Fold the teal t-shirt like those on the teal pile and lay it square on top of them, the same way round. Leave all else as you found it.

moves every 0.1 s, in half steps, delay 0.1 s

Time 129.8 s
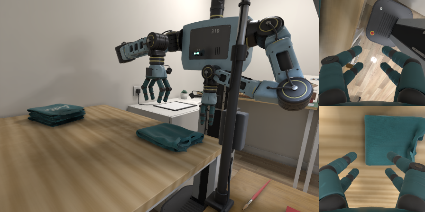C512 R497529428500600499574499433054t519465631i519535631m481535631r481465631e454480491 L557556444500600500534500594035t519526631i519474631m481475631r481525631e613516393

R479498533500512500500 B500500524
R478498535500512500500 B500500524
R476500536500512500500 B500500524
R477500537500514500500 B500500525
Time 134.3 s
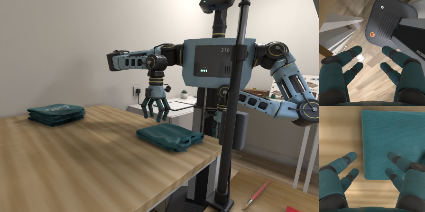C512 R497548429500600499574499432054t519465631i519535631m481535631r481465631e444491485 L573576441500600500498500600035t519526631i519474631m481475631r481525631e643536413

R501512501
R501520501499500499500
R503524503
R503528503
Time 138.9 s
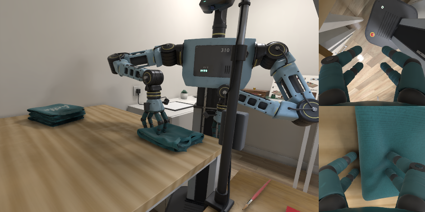C512 R497563429507600494573490432053t519465631i519535631m481535631r481465631e445493489 L573576441500600500498500600035t519526631i519474631m481475631r481525631e643536413

hold
hold
R501504501t500505500i500496500m500496500r500505500
Ri500495500m500495500
Rt500505500i500495500m500495500r500505500
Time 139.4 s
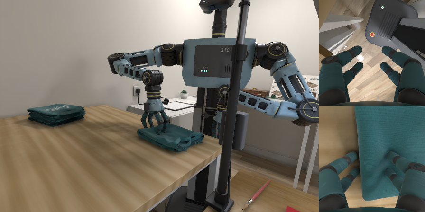C512 R497563428508599493573490432048t519468631i519533631m481534631r481468631e445493489 L573576441500600500498500600035t519526631i519474631m481475631r481525631e643536413

Rt500505500i500495500m500495500r500505500
Rt500505500i500495500m500495500r500505500
Rt500505500i500495500m500495500r500505500
Rt500505500i500495500m500495500r500505500
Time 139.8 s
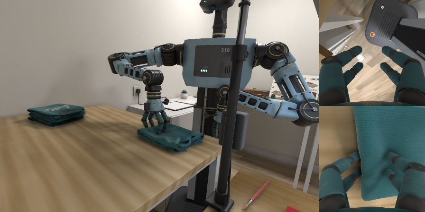C512 R498563428508599493573490432042t519473631i519532631m481532631r481472631e445493489 L573576441500600500498500600035t519526631i519474631m481475631r481525631e643536413

R500506503t500505500i500495500m500495500r500505500
Rt500505500i500499500m500499500r500505500
Rt500505500r500505500
Rt500505500r500505500
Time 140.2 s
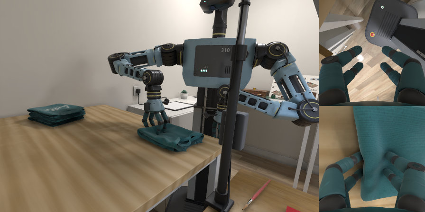C512 R498563428508599493573489432035t519480631i519531631m481531631r481478631e445493489 L573576441500600500498500600035t519526631i519474631m481475631r481525631e643536413

Rt500505500r500505500
Rt500505500i500499500m500499500r500505500
Rt500505500i500499500r500505500
Rt500505500m500499500r500505500
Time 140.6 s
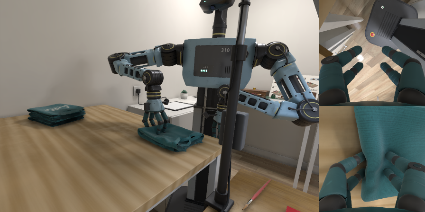C512 R498563428508599493573489432030t519486631i519532631m481531631r481484631e445493489 L573576441500600500498500600035t519526631i519474631m481475631r481525631e643536413

Rt500505500i500500501r500505500
Rt500505500m500499500r500505500
Rt500505500m500500501r500505500
Rt500506500r500505500
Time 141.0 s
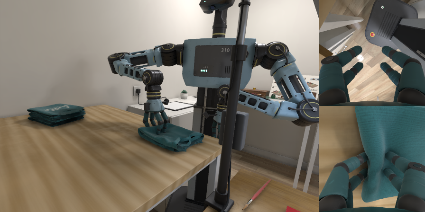C512 R498563428508599493573489432025t519491631i519532631m481532631r481488631e445493489 L573576441500600500498500600035t519526631i519474631m481475631r481525631e643536413

Rt500506500r500505500
Rt500506500i500499500r500505500
Rt500505500m500499500r500505500
Rr500506500
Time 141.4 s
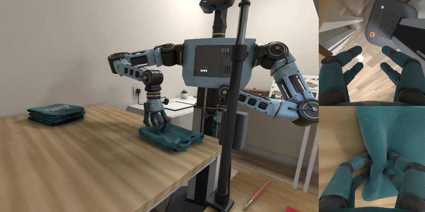C512 R497563429508599493573489432019t519498632i519533631m481532632r481494631e445493489 L573576441500600500498500600035t519526631i519474631m481475631r481525631e643536413

Rr500506500
Rt500509496i500488498m500487498r500511495
Rt500518488i500470491m500470490r500524483
Rt500525481i500456481m500456480r500533471
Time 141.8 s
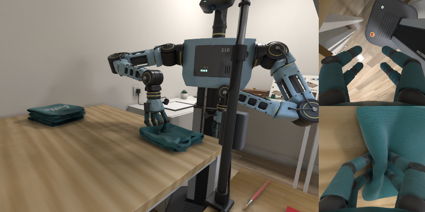C512 R498563428508599493573489433007t519505629i519528630m481526630r481504628e445493489 L573576441500600500498500600035t519526631i519474631m481475631r481525631e643536413

Rt500521483i500458480m500459479r500530473
Ri500460480m500461480
hold
hold
hold
hold
hold
hold
hold
R500508503
R500506503
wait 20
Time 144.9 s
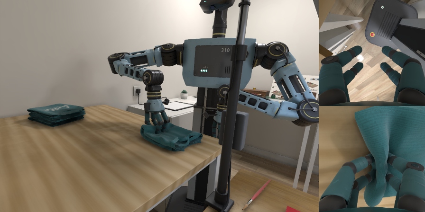C512 R498563428508599493573489432004t519505628i519525630m481524630r481506626e445493489 L573576441500600500498500600035t519526631i519474631m481475631r481525631e643536413

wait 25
Rr500527476
R501500501500500500500
R501496501
R501492499500500503500
R501486499501500504500
R506478497
R507472496503500503500
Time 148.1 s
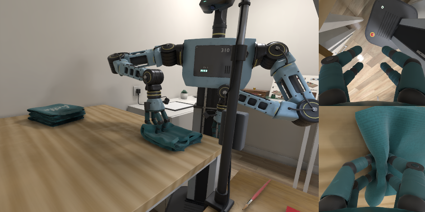C512 R498562428507599493573490433004t519505628i519525630m481524630r481506626e445493489 L573576441500600500498500600035t519526631i519474631m481475631r481525631e642536413

R509468495
R510466493
R510466493501500501500
R512464492503500503500
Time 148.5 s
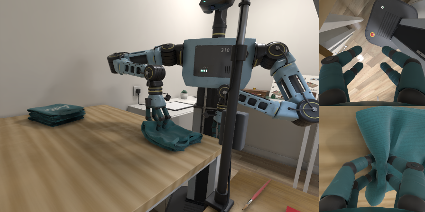C512 R499557427506600494573491432004t519505628i519525630m481524630r481506626e445493487 L573576441500600500498500600035t519526631i519474631m481475631r481525631e642536413

R512462492
R515458489
R515454489501500501500
R516452488503500503500
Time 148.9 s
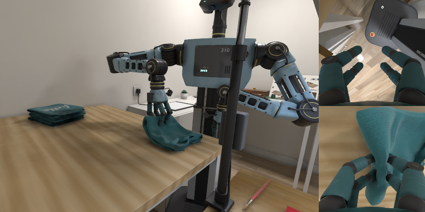C512 R500551426505600495573493432004t519505628i519525630m481524630r481506626e445493483 L573576441500600500498500600035t519526631i519474631m481475631r481525631e642536413

R516450488
R517450486503500503500
R519448485503500503500
R519448485
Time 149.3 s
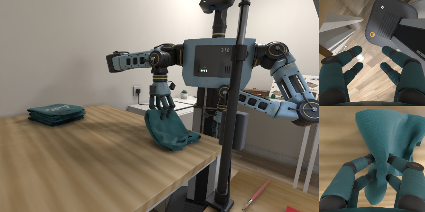C512 R503543423504600496573494432004t519505628i519525630m481524630r481506626e445493477 L573576441500600500498500600035t519526631i519474631m481475631r481525631e642536413

R519448485503500503500
R519448485
R520450487503500503500
R520452487
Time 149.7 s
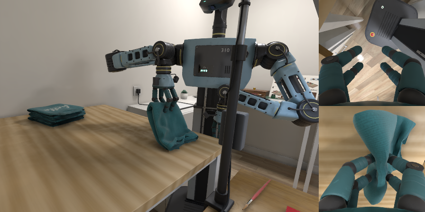C512 R505536421503600497573496432004t519505628i519525630m481524630r481506626e446493472 L573576441500600500498500600035t519526631i519474631m481475631r481525631e642536413

R519452485503500503500
R519452485
R520452484503500503500e514474454
R520454484r500527475e513462458
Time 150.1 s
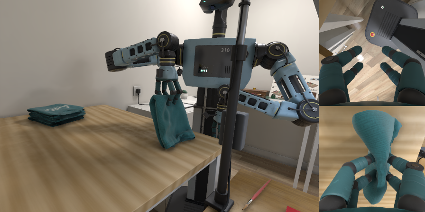C512 R508528418502600499573498432004t519505628i519525630m481524630r481506626e449491463 L573576441500600500498500600035t519526631i519474631m481475631r481525631e642536413

R520454484501500504500e511452459
R518456484e510454466
R516456485e512458469 Le500502500
R513460488501500501500e509462475
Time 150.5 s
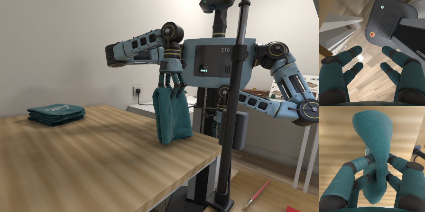C512 R511522416500600499574500432004t519505628i519525630m481524630r481506626e450485458 L573576441500600500498500600035t519526631i519474631m481475631r481525631e642536413

R509464492e509470483
R504470493e506474489
R502472496e504472496
R496474496 Le500500500
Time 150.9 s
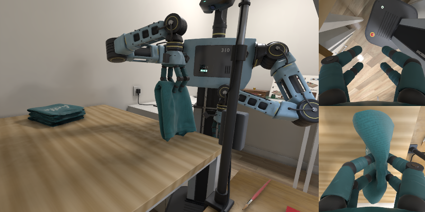C512 R512515414499600500574501432004t519505628i519525630m481524630r481506626e451479455 L573576441500600500498500600035t519526631i519474631m481475631r481525631e643536413

R494476497
R492478497
R490484498
R492488500
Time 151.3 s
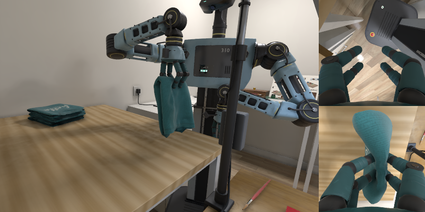C512 R511512413499600500574500432004t519505628i519525630m481524630r481506626e451476455 L573576441500600500498500600035t519526631i519474631m481475631r481525631e643536413

hold
hold
hold
R501498501
